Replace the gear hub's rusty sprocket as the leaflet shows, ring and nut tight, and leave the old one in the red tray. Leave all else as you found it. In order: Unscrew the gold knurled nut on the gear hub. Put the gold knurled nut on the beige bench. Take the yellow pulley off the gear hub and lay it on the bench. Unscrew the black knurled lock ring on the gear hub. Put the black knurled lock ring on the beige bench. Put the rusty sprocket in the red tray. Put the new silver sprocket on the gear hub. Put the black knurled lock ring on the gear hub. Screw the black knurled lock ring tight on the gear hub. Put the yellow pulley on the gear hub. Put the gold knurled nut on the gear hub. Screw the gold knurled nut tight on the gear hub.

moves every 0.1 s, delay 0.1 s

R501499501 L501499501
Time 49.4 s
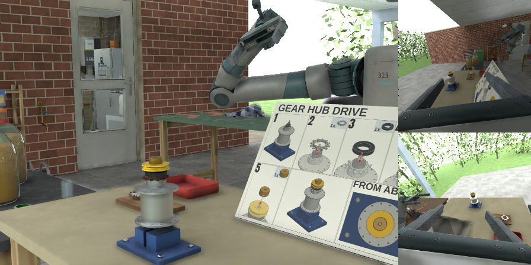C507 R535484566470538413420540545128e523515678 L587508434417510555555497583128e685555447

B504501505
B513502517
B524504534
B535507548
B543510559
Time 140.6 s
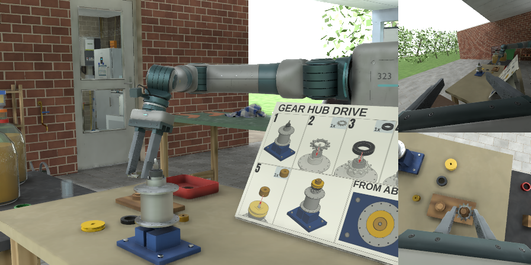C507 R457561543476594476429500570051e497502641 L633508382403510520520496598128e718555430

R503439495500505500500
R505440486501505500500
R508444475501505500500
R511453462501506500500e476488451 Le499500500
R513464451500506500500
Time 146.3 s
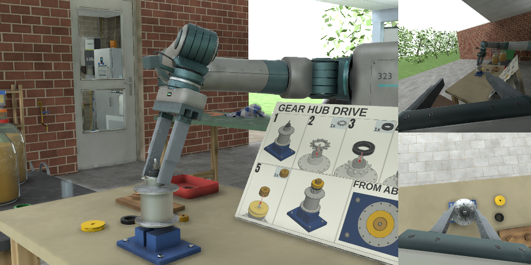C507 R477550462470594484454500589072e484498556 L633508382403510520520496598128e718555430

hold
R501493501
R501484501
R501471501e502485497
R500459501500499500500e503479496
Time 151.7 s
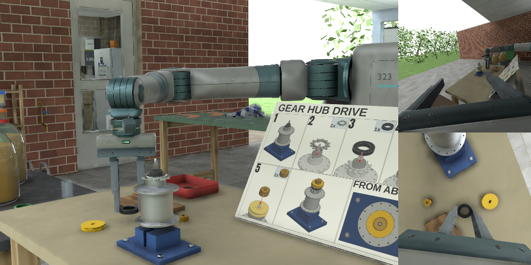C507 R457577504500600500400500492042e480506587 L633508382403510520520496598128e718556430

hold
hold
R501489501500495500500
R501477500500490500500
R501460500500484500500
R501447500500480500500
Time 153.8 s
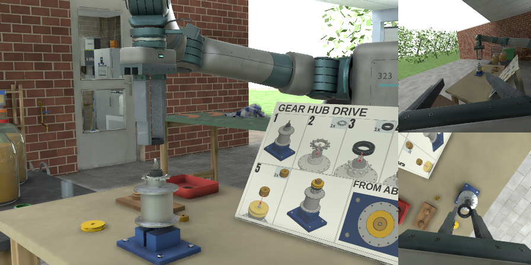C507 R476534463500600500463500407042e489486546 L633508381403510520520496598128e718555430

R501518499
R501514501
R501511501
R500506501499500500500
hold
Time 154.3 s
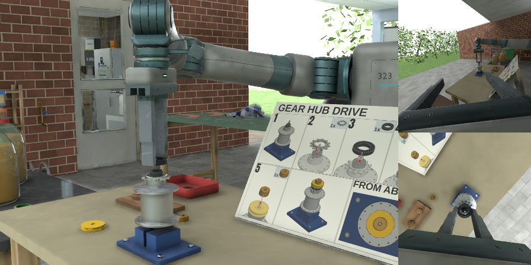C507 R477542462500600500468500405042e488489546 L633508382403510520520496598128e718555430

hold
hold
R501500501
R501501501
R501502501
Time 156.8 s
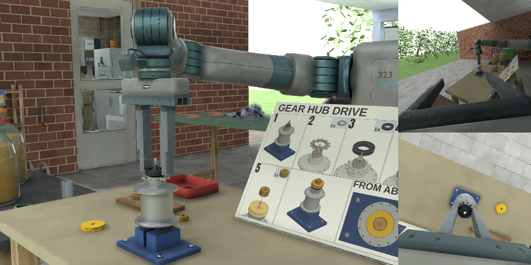C507 R478546462500600500432500573042e488490546 L633508382403510520520496598128e718555430

R499500500499568500500
R498500501500567500500
R498500501500567500500
R498500502500568501500
R498500502500568501500
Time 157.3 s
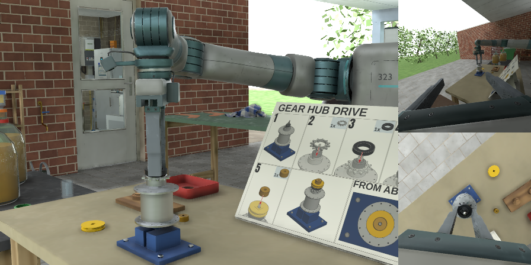C507 R478546462500600500527500596042e488488546 L633508382403510520520496598128e718556430

R498499503500568501500
R499499503500568500500
R499499503500564500500
R500499503500546500500
R500499503500525501514
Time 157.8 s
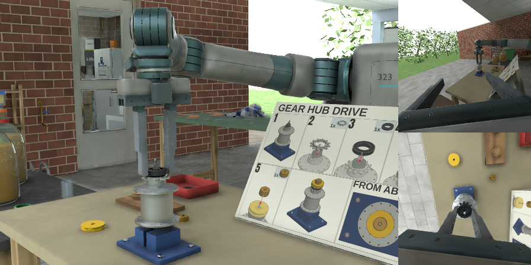C507 R478546461500600500592500539042e488488546 L633508381403510520520496598128e718556430

R500499504500510501512
hold
hold
R500499500500496500500
R500499500500477500500
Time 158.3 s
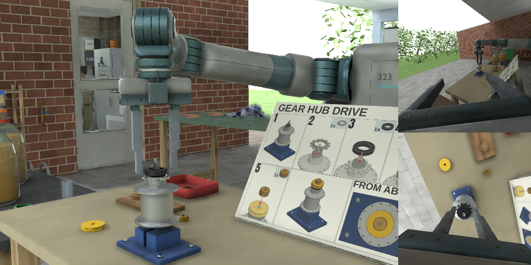C507 R477546462499600500596501526054e488488547 L633508382403510520520496598128e718556430

R501499500500456500500
R501499501500440500500
R500499501500435500500e501501496
R500499501500433500500
R500499501500433500500
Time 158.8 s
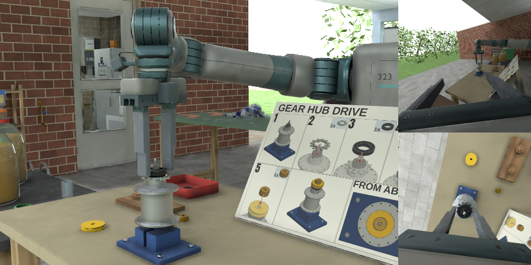C507 R478546462500600500555500583054e488488546 L633508382403510520520496598128e718556430

R500499501500433500500
R500499501500433500500
R500499501500433500500
R500499501500433500500
R500499501500433500500
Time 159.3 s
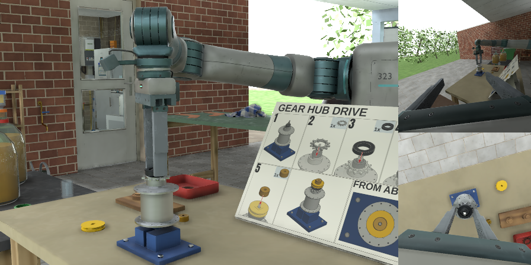C507 R477545462500600500449500586054e488490546 L633508382403510520520496598128e718555430

R500499501500434500500
R500499501500434500500e501501498
R501499501500433500500
R501499502500433500500
R500499502500433500500
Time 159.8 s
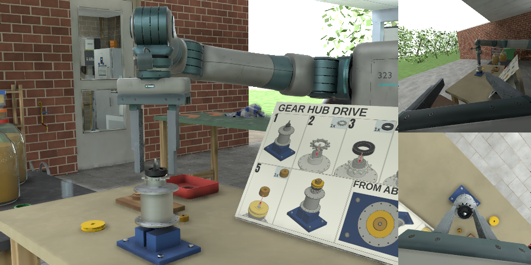C507 R477545462500600500400500502054e488490545 L633508382403510520520496598128e718555430

R500499501500433500500
R500499501500433500500
R501499501500433500500
R501499501500433500500
R500499501500433500500
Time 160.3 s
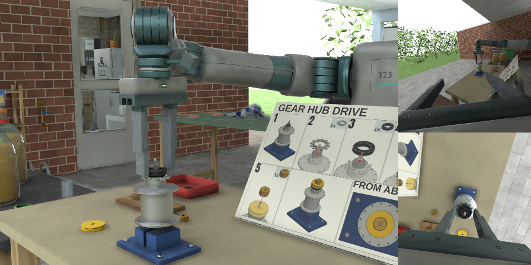C507 R477545462500600500438500422054e488491546 L633508382403510520520496598128e718555430

R500500501500433500500e502498497
R500500501500434500500
R500499501500434500500
R501498501500433500500
R501499501500433500500
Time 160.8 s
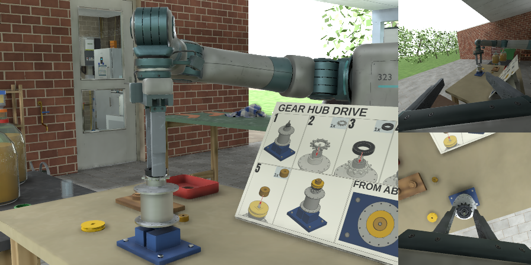C507 R477545461500600500534500406054e488491546 L633508382403510520520497598128e718556430

R501500502500433500500
R500499501500437500500
R500499501500456500500
R500499501500477501500
hold
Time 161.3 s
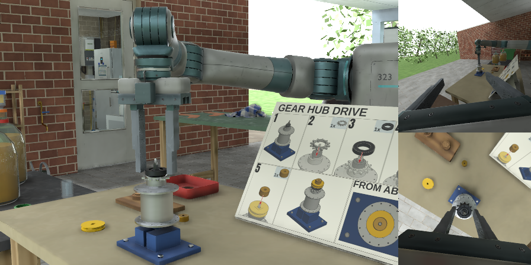C507 R478545461500600500594500467054e488492545 L633508382403510520520496598128e718556430

hold
hold
R500499501500500500460
R500499501500500500460
R501499501500500499460
R501499501500500500490
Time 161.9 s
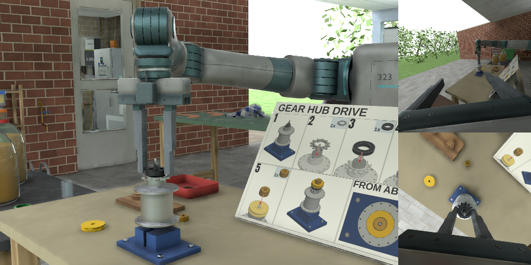C507 R477545462499600500595500469042e488492546 L633508382403510520520496598128e718556430

R501499501500504500490
R501499501500523500490
R501499501500544500500
R501499501500559500500
R501499501499565500500
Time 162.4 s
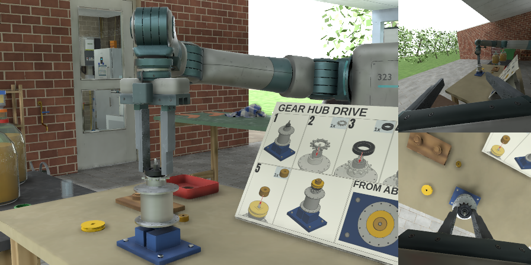C507 R477545462499600500574501432042e488492545 L633508382403510520520496598128e718556430

R500499501499567500500e501496498
R500499501499567500500
R500499501499567499500
R500499501499566500500
R500499500499566500500
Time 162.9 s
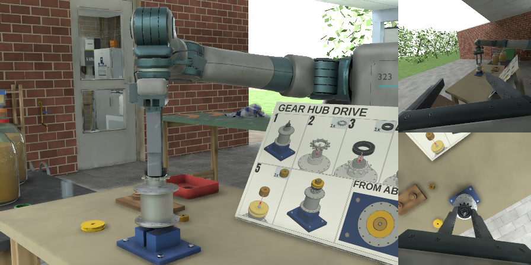C507 R477545462500600500482500402042e488491545 L633508382403510520520496598128e718556430

R500499500499567500500
R501499500499567500500
R501499501499567500500
R501499501499567500500
R501499501499567501500
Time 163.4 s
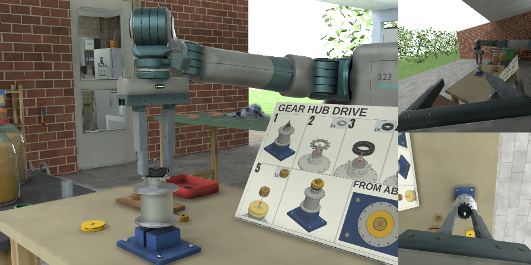C507 R477546462500600500407500464042e488491546 L633508382403510520520496598128e718556430

R501499501500567501500
R501499501500566500500e501497497
R501499501500566500500
R501499501500566500500
R501499501500567500500
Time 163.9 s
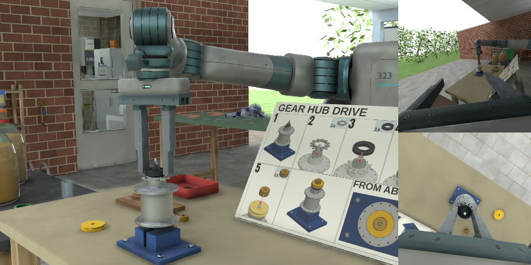C507 R477546462500600500420500560042e488490546 L633508382403510520520496598128e718555430

R501499501500567500500
R501499501500567500500
R501499501500567500500
R501499501500567500500e502496497
R501499501500567500500
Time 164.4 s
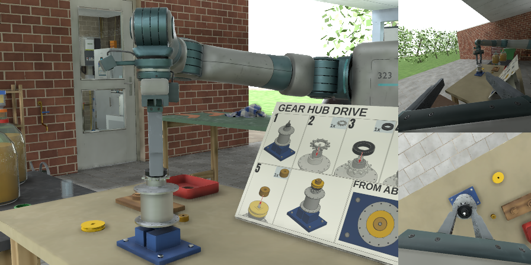C507 R477546462500600500499500600042e488489546 L633508382403510520520496598128e718555430

R501499501500567500500
R501499501500566500500
R501499501500566500500
R501499501500563500500
R502499501500546500500
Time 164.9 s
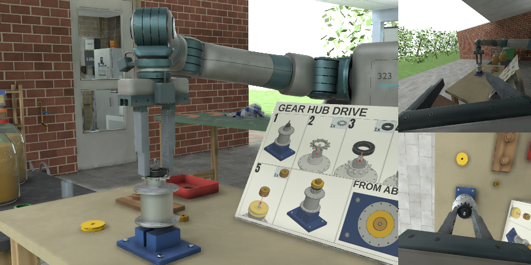C507 R477546462500600500584500555042e488488546 L633508382403510520520496598128e718555430

R502499501500525500514
R502499501500509500512
hold
R500499501
R499499501500496500500
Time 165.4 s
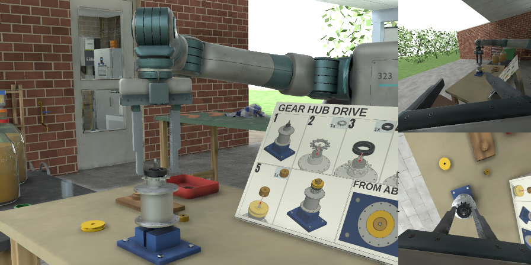C507 R478546461500600500597500526054e488488546 L633508382403510520520496598128e718555430

R499499501500478500500
R500499501500456500500
R500499501500441500500
R500499501500435500500
R500499502500433500500e501500498
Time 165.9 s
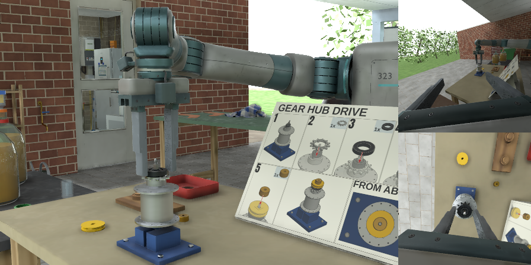C507 R478546461500600500571500570054e488488546 L633508382403510520520496598128e718555430

R500499502500433500500
R500499502500433500500
R500499502500433500500
R500499501500433500500
R500499501500433500500
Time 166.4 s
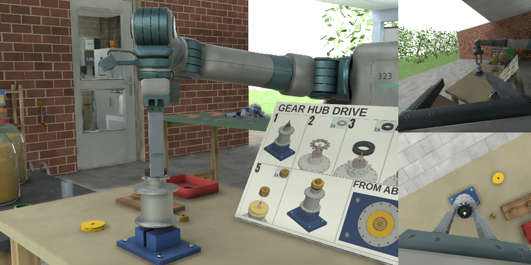C507 R477545462500600500467500594054e488489546 L633508382403510520520496598128e718555430

R500499501500433500500
R500499501500433500500
R500499501500433500500
R500499501500434500500
R501500501500434500500
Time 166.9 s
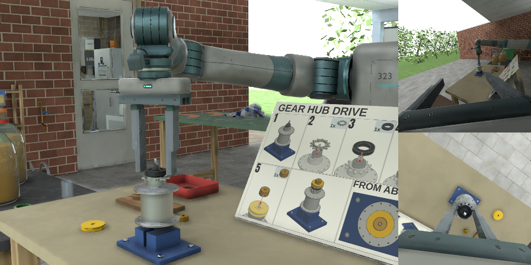C507 R477545462500600500405500531054e488490546 L633508382403510520520496598128e718555430

R501499501500433500500e501500497
R500499501500433500500
R500499501500433500500
R500500502500433500500
R500500502500433500500
